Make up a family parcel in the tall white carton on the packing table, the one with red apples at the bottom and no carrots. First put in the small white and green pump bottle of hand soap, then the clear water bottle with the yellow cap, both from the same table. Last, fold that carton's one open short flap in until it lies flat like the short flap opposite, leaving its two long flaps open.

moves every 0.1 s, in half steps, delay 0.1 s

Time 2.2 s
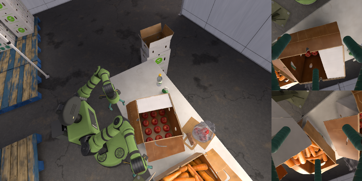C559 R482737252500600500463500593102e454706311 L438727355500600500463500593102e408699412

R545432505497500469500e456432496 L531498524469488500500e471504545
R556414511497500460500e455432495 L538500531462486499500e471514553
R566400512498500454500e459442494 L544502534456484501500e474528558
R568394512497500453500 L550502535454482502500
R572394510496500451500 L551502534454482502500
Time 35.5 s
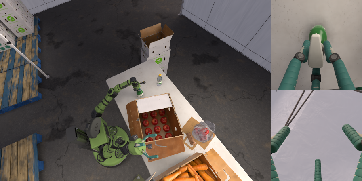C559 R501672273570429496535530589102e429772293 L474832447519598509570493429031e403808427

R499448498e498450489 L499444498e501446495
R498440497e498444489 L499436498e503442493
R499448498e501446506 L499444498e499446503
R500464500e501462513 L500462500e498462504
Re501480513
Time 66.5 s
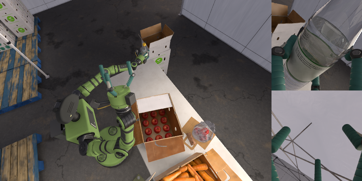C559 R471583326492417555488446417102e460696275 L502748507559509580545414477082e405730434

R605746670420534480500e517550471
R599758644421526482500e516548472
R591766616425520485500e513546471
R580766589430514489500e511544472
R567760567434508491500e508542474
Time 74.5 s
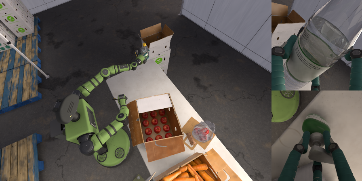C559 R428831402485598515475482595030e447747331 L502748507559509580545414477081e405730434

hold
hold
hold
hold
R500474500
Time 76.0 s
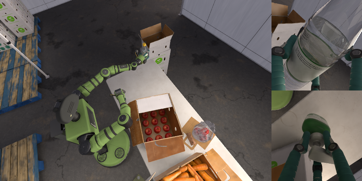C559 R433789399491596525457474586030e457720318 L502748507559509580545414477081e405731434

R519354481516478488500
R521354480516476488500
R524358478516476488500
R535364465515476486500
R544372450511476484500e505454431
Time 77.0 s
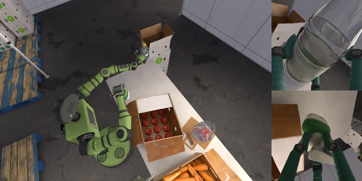C559 R450738381498593537425474561030e461699291 L502748507559509580545414477081e405731434

R587494377483482484500e509512410
R586498375483482484500e504512414
R586500375483482484500e500512416
R586500375483484484500e496512420
R587500377483484484500e494514424
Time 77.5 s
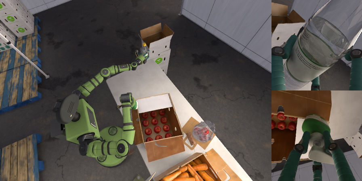C559 R468736356505596528415489552030e462701273 L502748507559509580545414477081e405731434

R587500377483484484500e491516428
R587502377483484484500e489516432
R587512382481484488500e490520441
R585528390481484493500e495526454
R580562416480486505500e506536480
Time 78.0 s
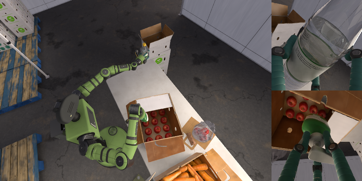C559 R487736331512598517409504542030e461704258 L502748507559509580545414477081e405731434

R571594448483490518500e517540508
R559622478483494529500
R552634501485498533500
R542638512486500534500
R537640515486500532500
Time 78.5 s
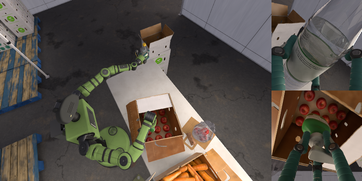C559 R502755320499600505406497535030e464713260 L502748507559509580545414477081e405731434

R529642513491500527500
R522646510491500520500e514568569
R513646506e508566544
R505644504496500505500e503566531
R498636501e501568518
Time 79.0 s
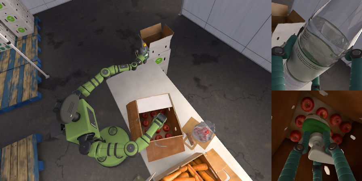C559 R508785322480598497408482535030e469727275 L502748507559509580545414477081e405731434

R497628499e496566516
R497606499e495554515
R499580498e498540515
R499546498
hold
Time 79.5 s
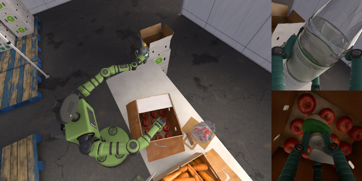C559 R509811323479598497408482535030e469740279 L502748507559509580545414477081e405731434

hold
hold
hold
hold
R499498498
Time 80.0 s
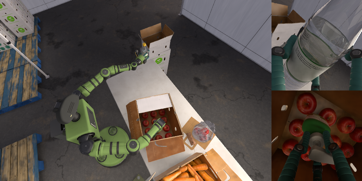C559 R508813323480598497408482535030e469741280 L502748507559509580545414477081e405731434

hold
hold
hold
R498498497500502496500
R498502497500504488500
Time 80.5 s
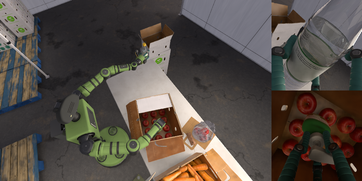C559 R509813323480598497408482535030e469741280 L502748507559509580545414477081e405731434

R498506497499506482500
R498508497500506484500
R496510498500504488500
R496510498501504490500
R497512499500502493500
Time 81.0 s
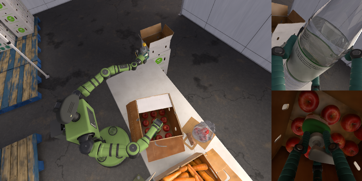C559 R508815322489599497408491539030e468740274 L502748507559509580545414477081e405731434

R499512498
R499512498
R499512498
R498512501
R497514499
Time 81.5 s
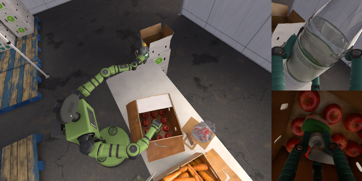C559 R508818322492600497408494539030e468741273 L502748507559509580545414477081e405731434

R497518499
R497522499
R500518500
R500512500
R499510498499500498500
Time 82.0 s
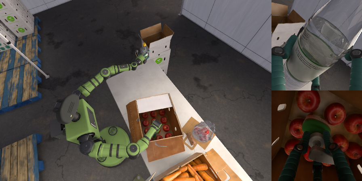C559 R508821322492600497408493539030e468743274 L502748507559509580545414477081e405731434

R497510499
R497512499
R500512500
R499514498
R499512498
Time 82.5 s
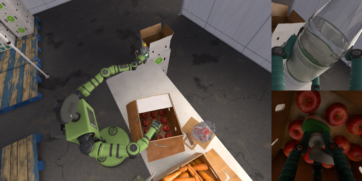C559 R508824322492600496408494540030e468745275 L502748507559509580545414477081e405731434

R499512498
R499512498
R499512498
R499512498
R497512499
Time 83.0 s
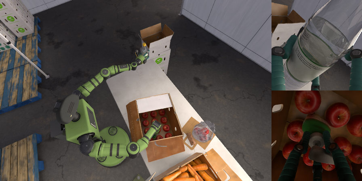C559 R508827322492600496408494540030e468747276 L502748507559509580545414477081e405731434

R498512501
R498510501
R499506498
R499502498
hold
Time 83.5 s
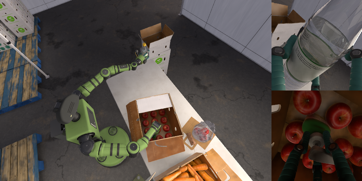C559 R508830322492600496408494539030e467748277 L502748507559509580545414477081e405731434

hold
hold
hold
hold
R499502498500500500531
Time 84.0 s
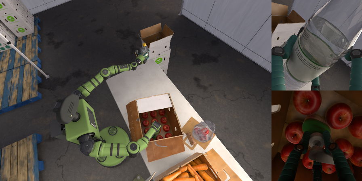C559 R508830322492600496408494539030e467749277 L502748507559509580545414477081e405731434

hold
hold
hold
R500496500 L500496493
R503472501 L506496471503506501500
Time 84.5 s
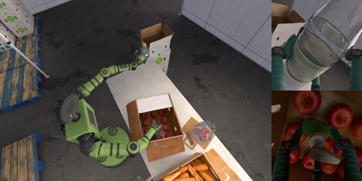C559 R508831322492600496408494539061e467749277 L502748507559509580545414477081e405731434

R504440502500500500515e505462490 L510492443504512500500
R507404503502500499500e507444481 L517490408506518499500
R507382503502498496500e508434474 L520488383505522497500
R504368507505496492500e505430469 L525486363507526496500e479476515
R503362510505496490500 L528488354508530498500e486482511
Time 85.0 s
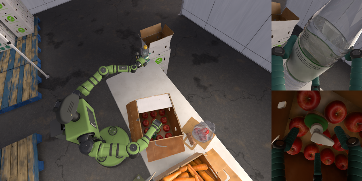C559 R509818323493600497408495539076e468741274 L504747495565506575542414471081e400728438

R503360512507494489500 L530488353510530497500e495484503
R501360513508494486500 L527488352510530497500e497486499
R499360514508492486500 L525488352510530497500e504488495
R498360515508494486500 L525486352510532497500e508490493
R500358519508494486500 L525488349510532497500e516496488
